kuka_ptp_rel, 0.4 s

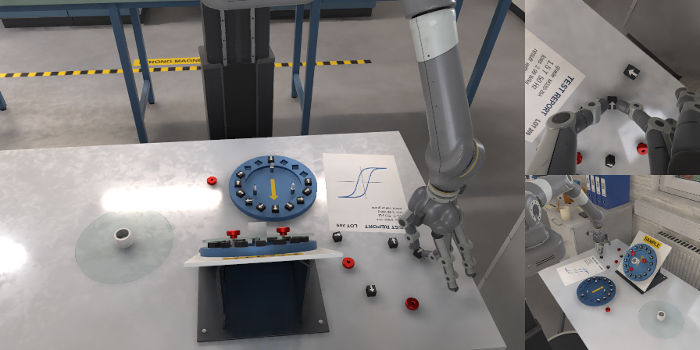R joints -40 86 -20 63 24 41 -26, 629 313 769, 3 1 -100, 91 42 3, 12, tips 0 -19 175, 30 109 169, 0 16 177, -30 107 170. Torso joints 962. Base. Camera 1176 -184 1600, -71 15 -69, 20 98 1

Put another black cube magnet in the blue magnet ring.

PTP_REL {A1 -1.37, A2 -5.36, A3 -1.07, A4 5.72, A5 0.85, A6 0.45, A7 3.53}
GRIP(0.0)
SET_index({index_x 0.0, index_y -8.6, index_z 5.2})
SET_ring({ring_x 0.0, ring_y -4.9, ring_z 2.1})
